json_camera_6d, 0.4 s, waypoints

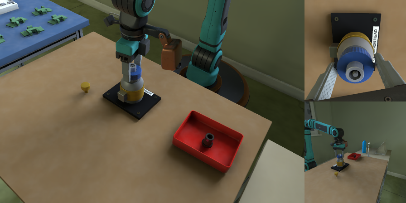R -61 -93 702, -8 69 72, 39 -64 66, 64. Camera 563, 7 -69 -72
{"arm": {"position": [-0.061, -0.093, 0.702], "rotation": [-0.920, -0.326, 0.218, 0.385, -0.641, 0.664], "gripper": 0.064}}

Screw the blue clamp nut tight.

{"arm": {"position": [-0.061, -0.093, 0.702], "rotation": [-0.979, -0.187, 0.077, 0.188, -0.698, 0.691], "gripper": 0.017}}
